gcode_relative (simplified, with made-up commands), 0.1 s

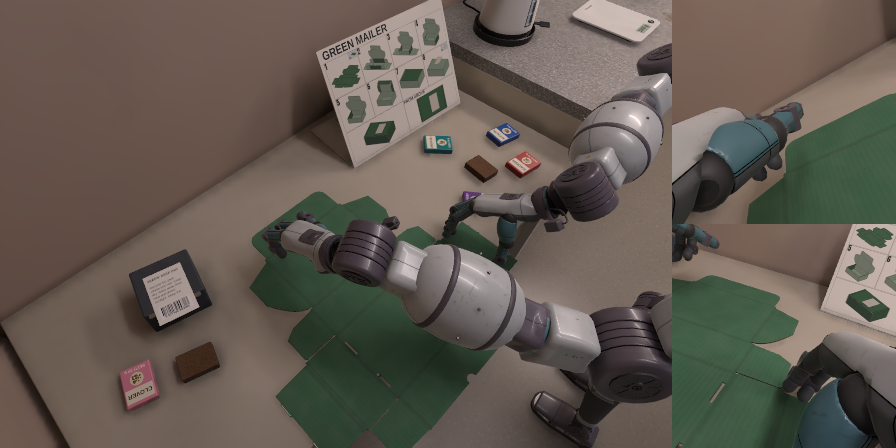R 490 313 840, 0 32 -95, 100 -4 -1, 101, tips 21 -3 153, 30 119 154, 6 118 155. L 711 609 867, 14 2 -99, -98 -14 -15, 0, tips 83 -118 99, 33 -100 130, 7 -105 138. Base. Camera 352 897 1628, 40 -43 -81, -72 -69 0

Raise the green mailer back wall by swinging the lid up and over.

T1 G91 G1 X-1.8 Y-2.0 Z-0.4 A0.3 B-0.4 C0.0 S101.0
T2 G91 G1 X17.7 Y-13.2 Z2.5 A0.2 B-0.3 C-0.7 S0.0
